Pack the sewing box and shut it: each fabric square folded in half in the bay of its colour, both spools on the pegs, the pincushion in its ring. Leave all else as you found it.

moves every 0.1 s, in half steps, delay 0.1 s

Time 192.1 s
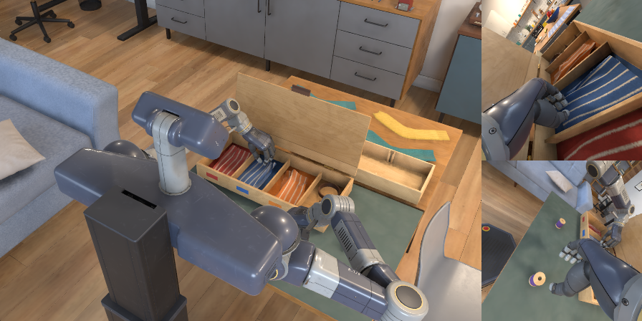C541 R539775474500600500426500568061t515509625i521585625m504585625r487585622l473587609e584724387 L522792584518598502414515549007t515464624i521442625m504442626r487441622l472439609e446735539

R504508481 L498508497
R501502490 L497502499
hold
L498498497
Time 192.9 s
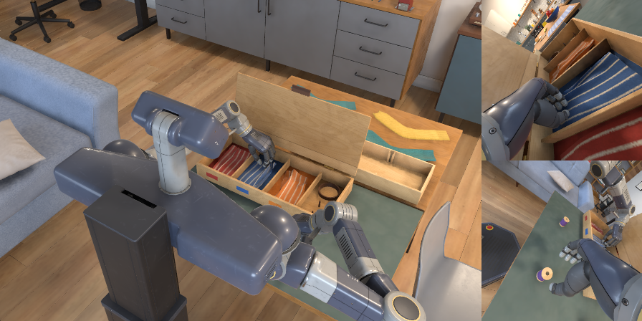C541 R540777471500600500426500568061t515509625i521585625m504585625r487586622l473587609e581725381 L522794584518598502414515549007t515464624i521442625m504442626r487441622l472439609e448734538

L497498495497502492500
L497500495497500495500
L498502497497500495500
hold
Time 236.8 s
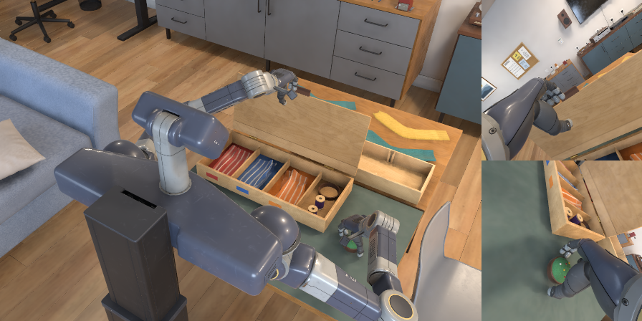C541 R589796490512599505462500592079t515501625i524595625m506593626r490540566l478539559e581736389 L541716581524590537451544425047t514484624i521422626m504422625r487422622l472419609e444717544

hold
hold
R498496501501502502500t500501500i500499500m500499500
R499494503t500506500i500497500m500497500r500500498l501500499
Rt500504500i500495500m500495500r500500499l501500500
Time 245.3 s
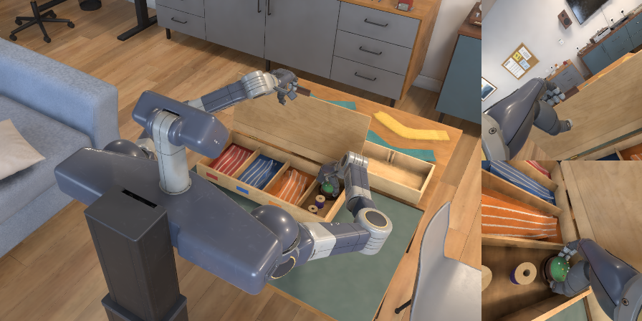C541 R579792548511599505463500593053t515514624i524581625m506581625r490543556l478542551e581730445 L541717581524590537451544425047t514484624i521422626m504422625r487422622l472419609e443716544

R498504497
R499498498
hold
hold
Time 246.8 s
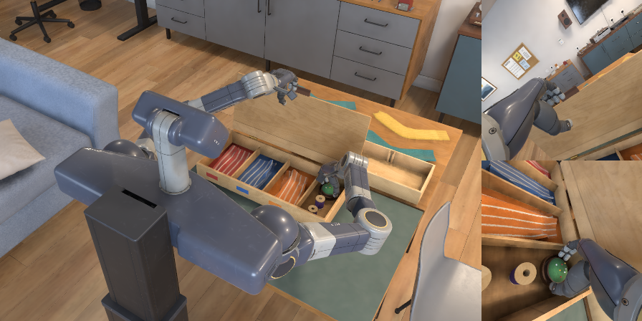C541 R579792548511599505463500593060t515510624i524585625m506585625r490543556l478542551e581730445 L541717581524590537451544425047t514484624i521422626m504422625r487422622l472419609e443716544

R496496498l501498505
Ri500502500r500499506l500499503
R499494498r500499505l500499502
R499490498r500499504l500500502
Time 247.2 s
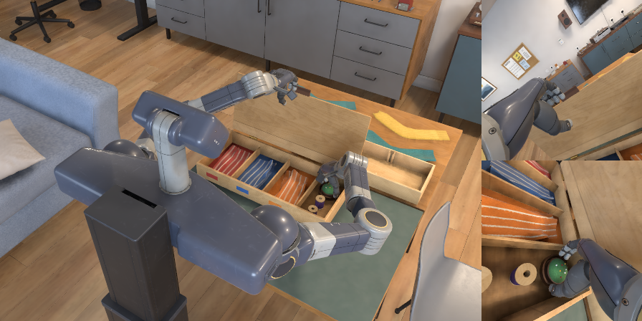C541 R579792548511599505463500593066t515506624i524587625m506587625r490541560l479540555e581730445 L541717581524590537451544425047t514484624i521422626m504422625r487422622l472419609e443716544

R498480497r500500502
R497470495r500500502l500500502
R495458492r500500502l500500502
R494448490
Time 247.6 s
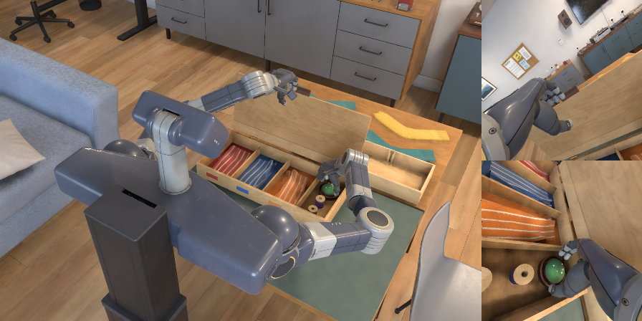C541 R579788547511599505463500593067t515506624i524587625m506587625r490540565l478540557e582728445 L541717581524590537451544425047t514484624i521422626m504422625r487422622l472419609e443716544

R496444483
R499452477l501500501e514472484
R498470482
hold
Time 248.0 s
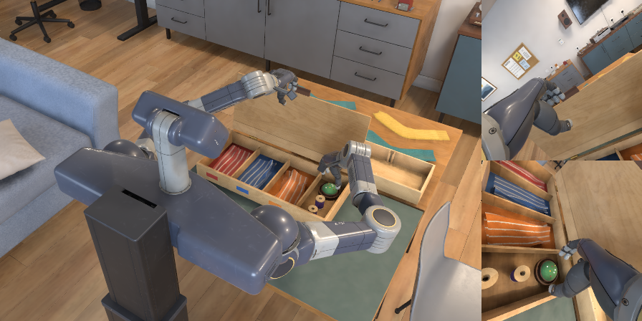C541 R578778545511599505463499593067t515506624i524587625m506587625r490540566l478540559e585723441 L541717581524590537451544425047t514484624i521422626m504422625r487422622l472419609e443716544

hold
hold
hold
R503492482 L502498503
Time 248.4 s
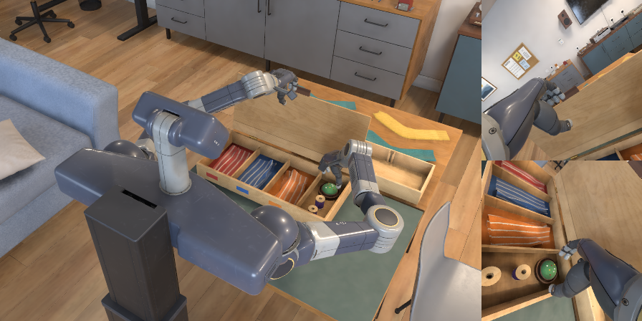C541 R578776543511599505463500593067t515506624i524587625m506587625r490540566l479539559e585722440 L541717581524590537451544425047t514484624i521422626m504422625r487422622l472419609e443716544

R508486464 L506498510
R514480444 L511496517498500501500
R516476428 L512496523
R515476424 L513496525498500501500
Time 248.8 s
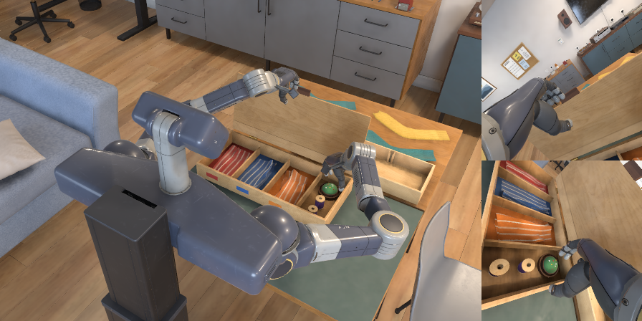C541 R580774538511599505463500593067t515506624i524587625m506587625r490540566l479539559e587722433 L542717583524590537451544425047t514484624i521422626m504422625r487422622l472419609e445715543

R514476425t500499500i500501500m500501500e510488434 L513498525498500501500
R512480423497500502500 L515498526498500501500
R511482421498504504500t500496500i500504500m500504500 L515500526498500501500l500501500
R510484423497508507500t500497500 L516500525497500502500
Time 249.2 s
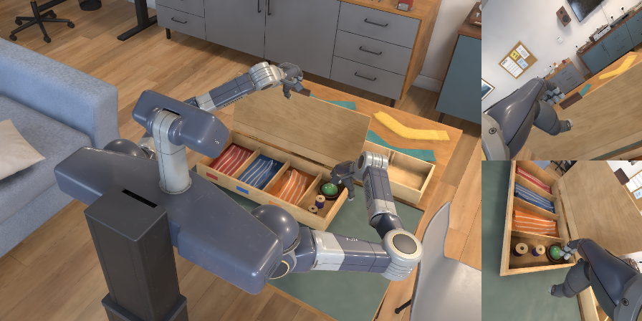C541 R584768520511599505463500593068t515505624i524588625m506588625r490540566l479539559e590720417 L546716589523591535451542424047t514484624i521422626m504422625r487422622l472419609e449713542

R510484420497510509500t500497500i500503500m500504500e495496432 L515500524t501498500i500503500m500503500r500503500l500503500
R509484418495512510500t500495500i500504500m500505500e492494432 L515504524498500501500t501495500m500501500
R508486419495512510500t500496500e487496432 L513512525497500502500t500497500i500503500m500503500r500503500l500504500
R504484421497512509500t500493500i500507500m500506500 L510516520497500502500t500496500i500504500m500505500r500504500l500504500
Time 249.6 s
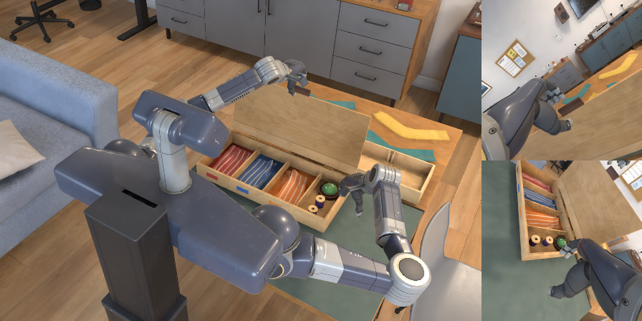C541 R586765502505600502470500595077t515501625i524592625m506593625r490540566l479539559e589719400 L550717595521592533450539423043t515482624i521424626m504423625r487424622l472422609e454711541

R500484422497514507500t500496500i500504500m500503500 L505518511497500502500t500496500i500505500r500506500l500506500
R497486421498514504500t500493500i500504501m500507500 L500522504497500502500t500496500i500506500m500505500r500506500l500506500
R495486422498512501500t500496500i500504501m500504500e469494430 L498520501497500502500t500496500i500506500m500505500r500506500l500506500
R492488432500510500500t500494499i500505500m500506500e468492440 L497516499t500496500i500506500r500506500l500505500
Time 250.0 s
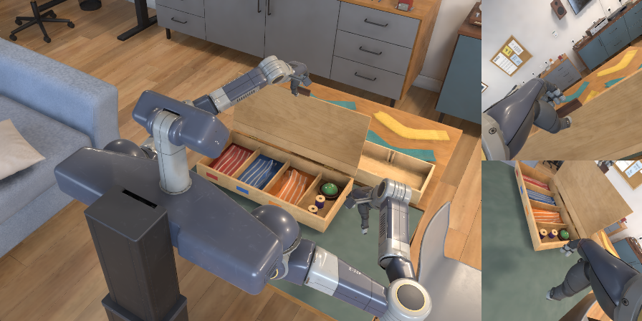C541 R587763487500600500479500598088t515495624i524598625m506598625r490540566l479539559e583720383 L552721598519593530449536422035t515478624i521429626m504428625r487429622l472427609e458711539

R489490443500508500500t500497499i500503499 L496510500t500496500i500506500m500505500r500506500l500505500
R492492458498506501500t500497499i500503499m500504500 Lt500495500m500505500
R494494473498504501500i500503499 Lt500495500
R496496486t500499500 Lt500499500i500502500m499500500
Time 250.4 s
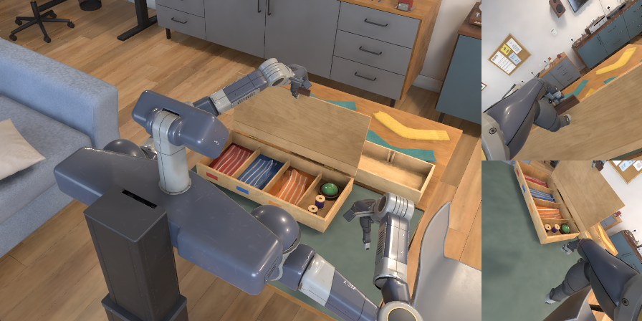C541 R586760473500600500486500599096t515489623i524603625m506604626r490540566l479539559e576719371 L552724598519594529449534421024t515474625i521436626m504434625r487436622l472434609e458712539

Lt500495499i500503499m500501500
Lt500499500i500501500m500499500
Lt500494499i500502499m500502500
L496498498t501490497i500504498m500503499
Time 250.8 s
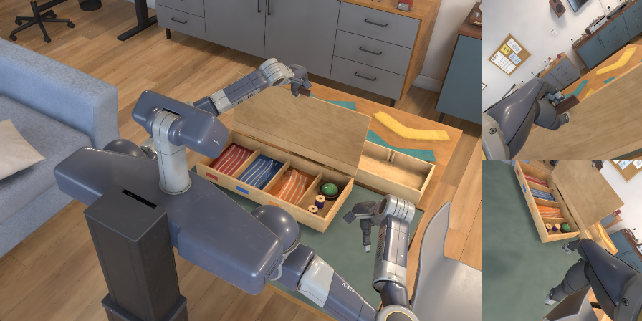C541 R585760470500600500487500599096t515488623i524606624m506606626r490540566l479539559e575719370 L552724598519594529449534421017t515469624i521439625m504436625r487437622l472435609e458712539

L493498493t499500500i500498500m500502500
L488496489499498498500t499504501i500497501
L484494482501498497500i500497501
L482494476503500498500
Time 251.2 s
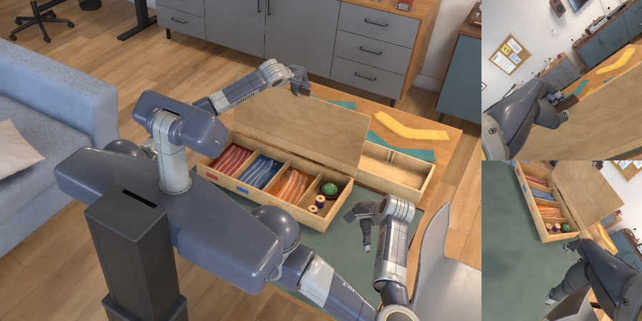C541 R586760470500600500487500599096t515488623i524606624m506606626r490540566l479539559e575719370 L551724598519594529449535421011t515465623i521438625m504438625r487437622l472435609e457712540

L478494469505500497500r500501499e472508511
L475494464505500497500i500501500
L471496459505500497500
L469500456505500497500r501502499
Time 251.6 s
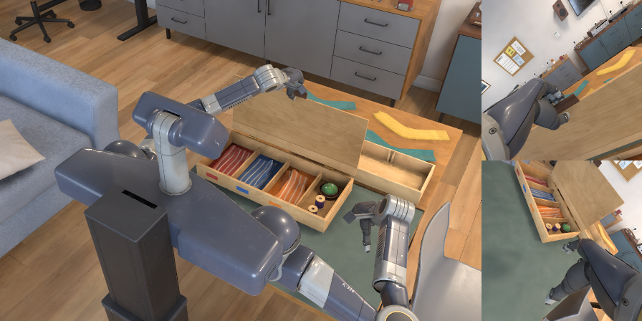C541 R585760470500600500487500599096t515488623i524606624m506606626r490540566l479539559e575719370 L548723592521592532450538422016t515469624i521437625m504437625r487436622l472435609e450715542

L467502452507500496500
L466504451507500496500
L469506451505500497500e469518503
L470510453505500497500e471516502
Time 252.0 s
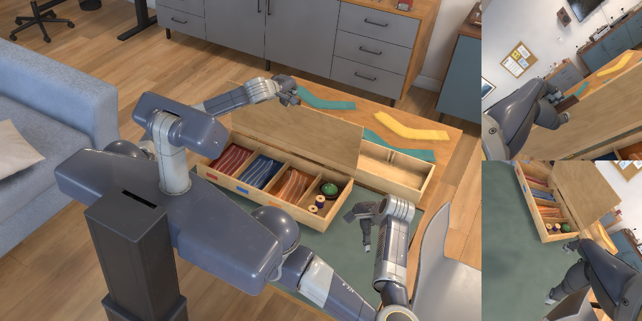C541 R585760470500600500487500599096t515488623i524606624m506606626r490540566l479539559e575719370 L542723583524590537451544424016t515469624i521438625m504437625r488437621l472435609e443720543

L468512454507500496500e472522501
L466516455507500496500e471526499
L467520457505500497500e475526497
L469522456505500497500r499501500e476526496
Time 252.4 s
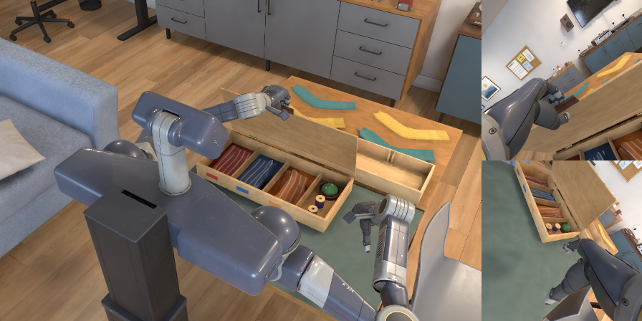C541 R585760470500600500487500599096t515488623i524606624m506606626r490540566l479539559e575719370 L535726571527587542453550427016t515469624i521438625m504438625r488437621l472435609e436725544

L470524457507500496500r499501501e478528495
L471524459507500496500e478528495
L471528462507500496500r500499500e480528494
L473530462507500496500e480528491
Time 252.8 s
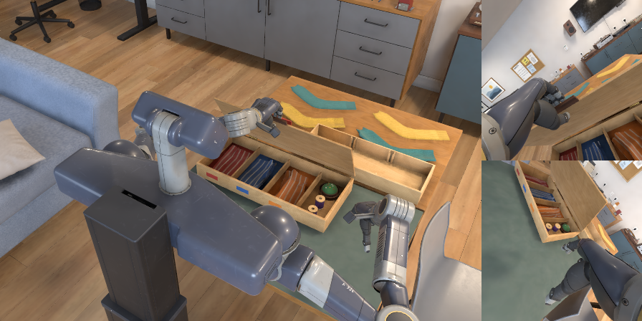C541 R585760470500600500487500599096t515488623i524606624m506606626r490540566l479539559e575719370 L529731562530584546455555430016t515469624i521438625m504438625r487438622l472435609e430731543

L475532464505500497500
L476534463505500497500
R497500499 L476538463507500496500
L477538465507500496500
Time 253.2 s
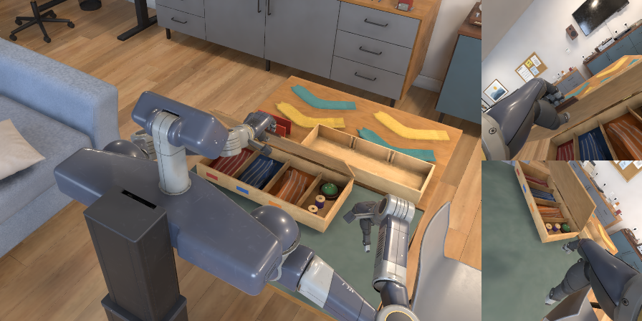C541 R585760470500600500487500599096t515488623i524606624m506606626r490540566l479539559e575719370 L524737555532581549457559432016t515469624i521438625m504438625r487437621l472435609e426738540

L478540466507500496500e482526487
L478542469507500496500e481524486
L479544471507498496500e482528483
L482546471507500496500
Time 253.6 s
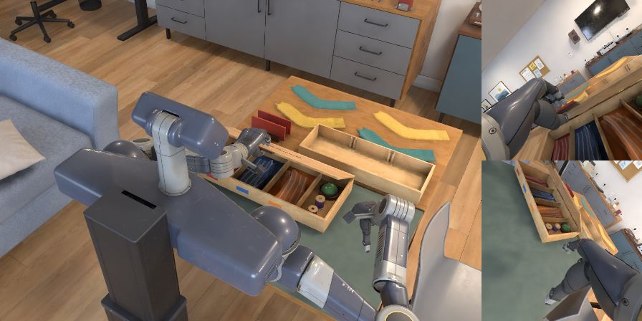C541 R585760470500600500487500599096t515488623i524606624m506606626r490540566l479539559e576719370 L520746548535577554459564435016t515469624i521438625m504438625r487437621l472435609e422744537

L484548475507500496500
L483548478507500496500
L484548479507500496500t501499500e484518486
L485548481505500497500
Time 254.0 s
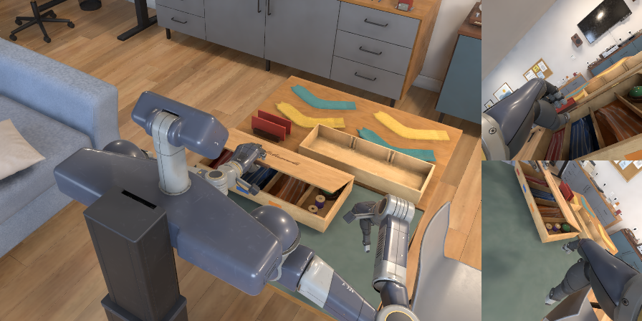C541 R585760470500600500487500599096t515488623i524606624m506606626r490540566l479539559e576719370 L516756542538572558461569439016t515469624i521438625m504438625r487437621l472435609e417751533

L486544485505500497500
L489540486505500497500
L491536489505500497500
L493534493503500498500t500499500
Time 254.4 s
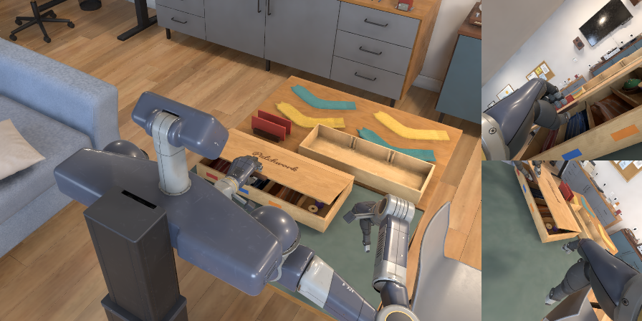C541 R585760470500600500487500599096t515488623i524606624m506606626r490540566l479539559e576719370 L513767538540568562464573443016t515469625i521438625m504438625r487437621l472435609e414754530

L494528494503500498500
L495522496503500498500t500498499
L495518496e503498501
L496514498502500499500
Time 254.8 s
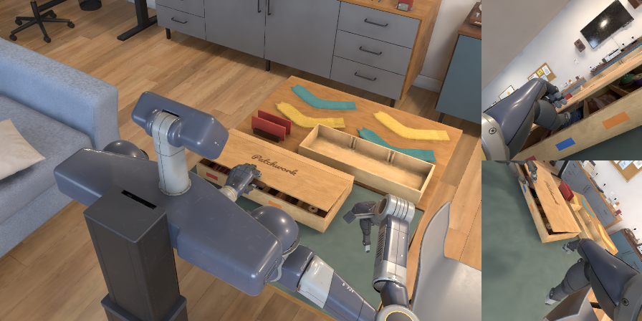C541 R585760470500600500487500599096t515488623i524606624m506606626r490540566l479539559e576719370 L513773537541565564465576445016t515469625i521438625m504438625r487437621l472435609e413756528

L499506498
Lt499499500
hold
hold
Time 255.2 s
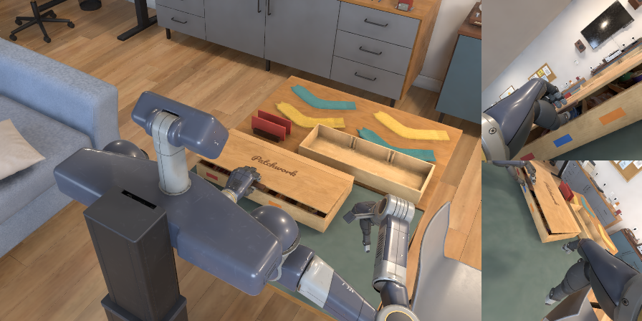C541 R585760470500600500487500599096t515488623i524606624m506606626r490540566l479539559e576719370 L513776537541565564465576445015t515468624i521438625m504438625r487437621l472435609e414756528

L497500499t500499500
L497504499
L497508499
L498510501
L498510501
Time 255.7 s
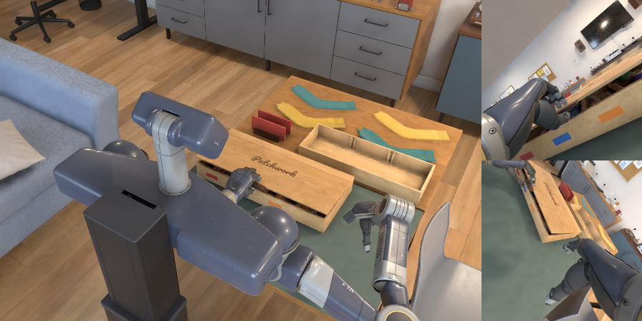C541 R585760470500600500487500599096t515488623i524606624m506606626r490540566l479539559e576719370 L513777537541565564465576445015t515468624i521438625m504438625r487437621l472435609e414756528

L498510501
L497510499
L499510498t501500500
L499510498
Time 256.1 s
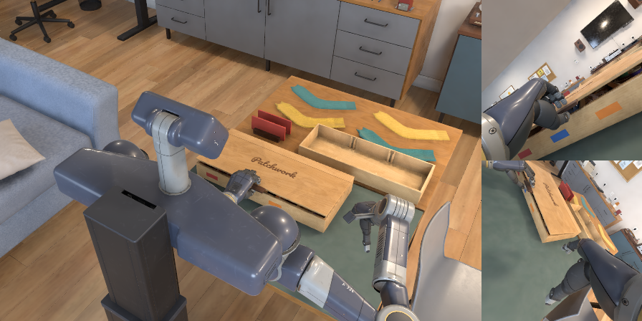C541 R585760470500600500487500599096t515488623i524606624m506606626r490540566l479539559e576719370 L513779537541565564465576445015t515468624i521438625m504438625r487437621l472435609e414757528

L499508498
L497508499
L497506499t500499500
L497504499
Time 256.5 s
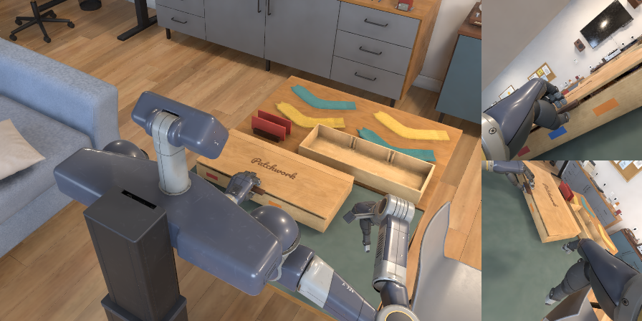C541 R585760470500600500487500599096t515488623i524606624m506606626r490540566l479539559e576719370 L513782537541565564465576445016t515469624i521438625m504438625r487437621l472435609e414757527

L497504499
hold
L497502499
L497502499
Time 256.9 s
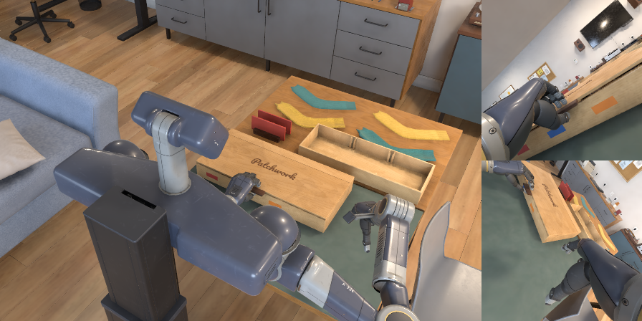C541 R585760470500600500487500599096t515488623i524606624m506606626r490540566l479539559e576719370 L513782537541565564465576445016t515469625i521438625m504438625r487437621l472435609e414758527

L497502499
L497502499
hold
Lt499498500
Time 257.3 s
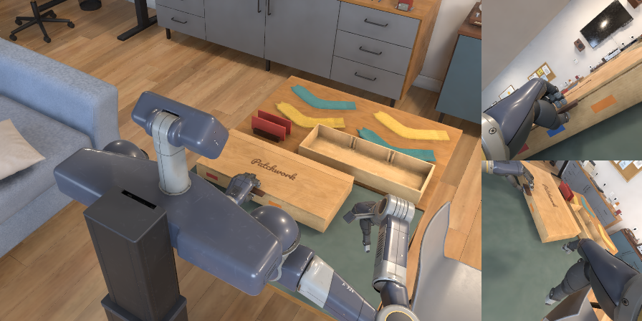C541 R585760470500600500487500599096t515488623i524606624m506606626r490540566l479539559e576719370 L513783537541565564465576445016t515469625i521438625m504438625r487437621l472435609e414758527

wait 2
Lt500501499i500497500m500497500r500498500l500498500
hold
Lt500501499
Lt500501500
L498500497t500505500i500496500m500496500r500495500l501495500
L497500495i500496500m500496500
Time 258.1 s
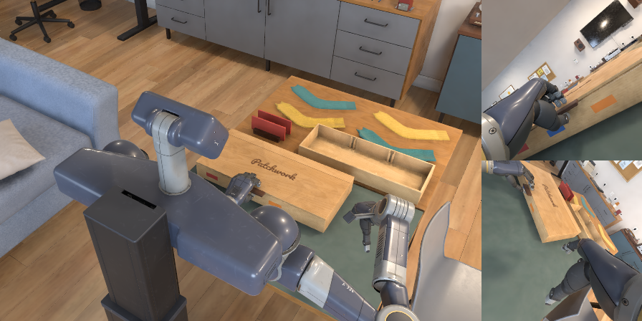C541 R585760470500600500487500599096t515488623i524606624m506606626r490540566l479539559e576719370 L513783537541565564465576445020t515470624i521435625m504435625r487435621l472433609e414758527

L494498490t500508500i500492500m500492500r500492500l500492500
L489498486t500508500i500492500m500493500r500493500l500493500
L484496479t500507500i500493500m500493500r500494500l500494500
L481494474t500510500i500491500m500491500r500491500l501493500
